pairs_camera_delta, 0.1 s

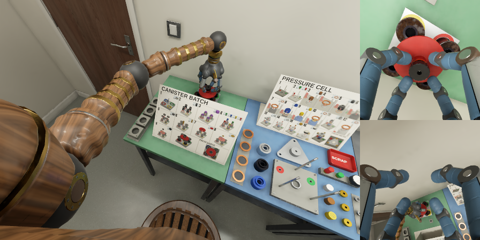R 458 -453 262, 23 -23 94, -1 97 24, 60, tips 0 -40 179, 39 0 178, 0 40 179, -39 0 179. L 171 -200 951, 0 57 82, -68 60 -42, 48, tips 0 34 179, 34 0 178, 0 -34 178, -34 0 179. Base. Camera 1640, 0 -57 -82

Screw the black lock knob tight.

R: position x=+0 y=+0 z=+0 rotation rx=+0.0 ry=+0.1 rz=+0.0 index index_x=+0 index_y=+0 index_z=+0 middle middle_x=+0 middle_y=+0 middle_z=+0 ring ring_x=+0 ring_y=+0 ring_z=+0 | L: position x=+0 y=+1 z=+1 rotation rx=-0.1 ry=-13.5 rz=-19.2 grip=-1 thumb thumb_x=+0 thumb_y=+0 thumb_z=+0 index index_x=+0 index_y=+0 index_z=+0 middle middle_x=+0 middle_y=+0 middle_z=+0 ring ring_x=+0 ring_y=+0 ring_z=+0 | base forward=+0 left=+0 turn_left=+0.0
